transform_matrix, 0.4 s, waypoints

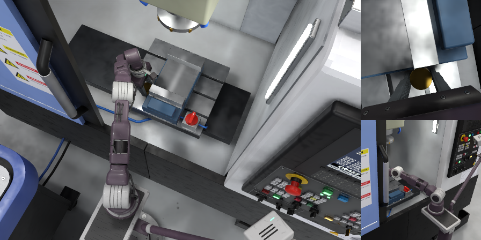R 620 159 21, 0 -18 -98, -100 -3 0, 49. Camera 9 -217 1447, 35 11 -93, 40 -91 4
matrix: 0.033 -0.999 0.004 0.620 -0.984 -0.033 -0.175 0.159 0.175 0.002 -0.985 0.021; gripper: 0.049

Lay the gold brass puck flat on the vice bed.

matrix: 0.170 -0.985 0.031 0.622 -0.970 -0.172 -0.170 0.171 0.172 -0.001 -0.985 0.088; gripper: 0.039
